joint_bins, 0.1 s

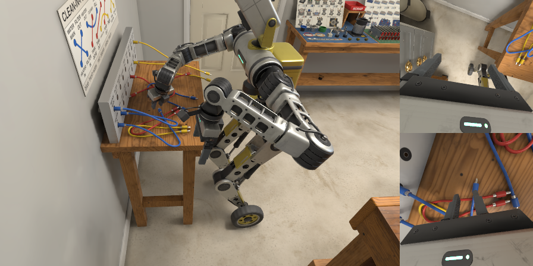R joints 67 11 -74 90 48 -114 124, 469 -61 851, 22 -32 -92, -83 -56 -1, 31. L joints 116 91 -93 124 -83 100 -146, 337 380 1011, 19 0 -98, 0 -100 0, 110. Torso joints 354. Base. Camera 442 920 1590, -14 -71 -69, -99 15 4

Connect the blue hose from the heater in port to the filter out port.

128 129 125 129 133 128 138 71 128 128 128 128 128 128 128 255 128 128 128 128
